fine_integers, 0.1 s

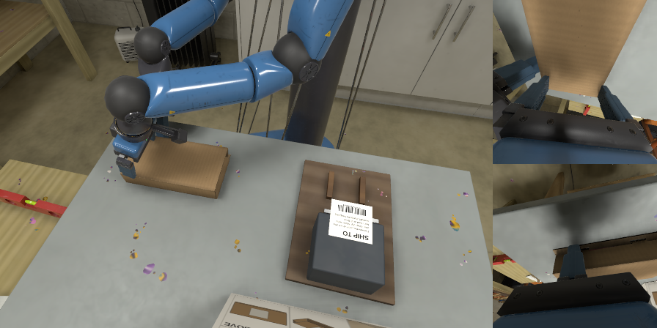R 444 -10 807, 28 22 -93, -62 78 0, 0. L 519 36 843, 8 -34 -94, 81 56 -14, 94. Base. Camera 573 533 1385, -34 -47 -81, -79 62 -3
44385,-1043,80687,-9229,26323,1661,0,51949,3635,84298,13081,25671,-4016,9383,0,0,0

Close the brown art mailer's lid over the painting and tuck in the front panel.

45061,-765,80577,-9179,26207,1725,0,51204,3510,81674,13070,26048,-4728,9362,-6,8,2
